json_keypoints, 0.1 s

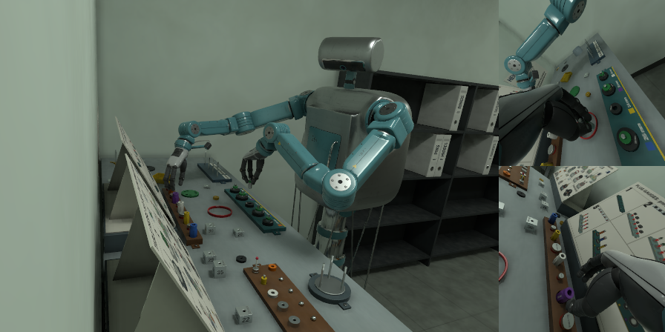R 625 -170 91, 0 0 -100, 71 71 0, 47, tips 15 16 124, 24 77 125, 7 78 126. L 380 -34 146, 0 0 -100, -36 93 0, 3, tips 14 -38 124, 23 -52 125, 6 -59 125. Base. Camera 879 1018 514, -40 -88 -26, -91 39 10
{"right": {"points": [625.6, -170.6, 211.3, 601.9, -193.7, 91.3, 648.9, -146.6, 91.4], "thumb": [14.7, 16.2, 124.2], "index": [23.6, 77.5, 125.4], "middle": [6.6, 77.9, 125.5]}, "left": {"points": [379.9, -34.3, 266.3, 376.1, -23.1, 146.3, 384.3, -44.5, 146.3], "thumb": [14.1, -37.6, 123.9], "index": [23.4, -52.5, 125.0], "middle": [5.5, -58.6, 124.8]}, "base": [0.0, 0.0, 0.000]}

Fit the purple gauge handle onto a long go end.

{"right": {"points": [625.5, -170.7, 211.3, 601.7, -194.0, 91.3, 648.8, -146.6, 91.3], "thumb": [14.8, 16.1, 124.2], "index": [23.6, 78.3, 125.3], "middle": [6.1, 77.5, 125.5]}, "left": {"points": [361.2, -70.7, 248.7, 358.0, -61.1, 128.7, 363.9, -80.2, 128.7], "thumb": [15.3, -52.5, 118.7], "index": [21.8, -46.2, 122.4], "middle": [5.4, -50.4, 121.1]}, "base": [0.1, 0.1, 0.000]}
